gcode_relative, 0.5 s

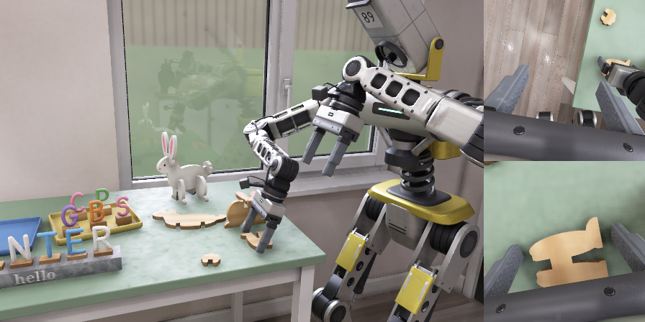R 446 -128 777, 38 -9 -92, -23 -97 0, 105. L 416 66 1035, 40 -9 -91, -21 -98 1, 80. Base. Camera 967 653 1267, -50 -82 -28, -86 52 2

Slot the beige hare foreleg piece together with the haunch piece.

T1 G91 G1 X0.2 Y0.3 Z-0.4 A0.3 B-0.1 C0.0 S60.0
